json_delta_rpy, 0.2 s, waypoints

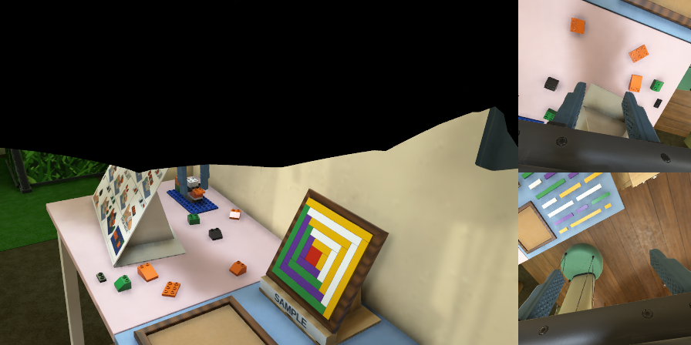R 599 -436 616, 0 0 -100, 0 -100 0, 110. L 647 315 231, 3 -8 -100, -94 -34 0, 47. Base. Camera 423 -633 672, 35 86 -38, 93 -35 6

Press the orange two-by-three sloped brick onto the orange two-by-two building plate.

{"right": {"position": {"x": 0.1, "y": -0.1, "z": 1.0}, "rotation": {"roll": -0.1, "pitch": 0.0, "yaw": 0.0}}, "left": {"position": {"x": -53.9, "y": -5.1, "z": 2.2}, "rotation": {"roll": 1.1, "pitch": 0.6, "yaw": 0.5}}, "base": {"forward": 0.1, "left": -0.1, "turn_left": 0.0}}
